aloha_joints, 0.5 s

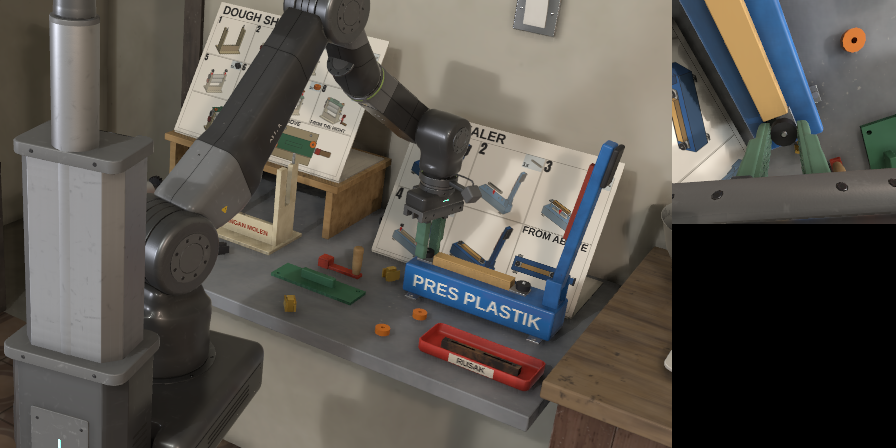R joints 23 52 71 0 57 97, 571 -289 84, 0 0 -100, -86 51 0, 25. Torso joints 461. Base. Camera -1113 -568 866, 88 24 -40, 30 -95 10
[0.406, 0.903, 1.244, 0.006, 0.992, 1.691, 0.22, 0.461, 0.000, 0.000, 0.000]

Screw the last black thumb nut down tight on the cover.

[0.407, 0.903, 1.244, 0.003, 0.994, 1.990, 0.36, 0.461, 0.000, 0.000, 0.000]
